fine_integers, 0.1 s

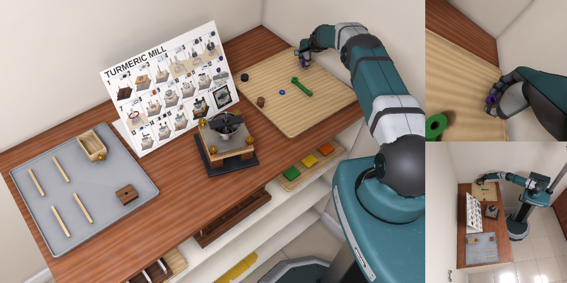R -56 -755 25, -8 1 -100, -7 -100 0, 23, tips 16 27 124, 24 65 126, 6 64 126. Base. Camera 485 351 1029, -10 -61 -78, -99 17 -1
-5577,-75473,2467,-31325,1020,1193,2256,1552,2706,12430,2399,6479,12554,594,6445,12562,0,0,0

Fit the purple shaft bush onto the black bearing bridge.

-5572,-75464,2450,-31326,1002,1169,1394,1552,3106,12430,2399,5879,12553,594,5845,12562,-1,0,1
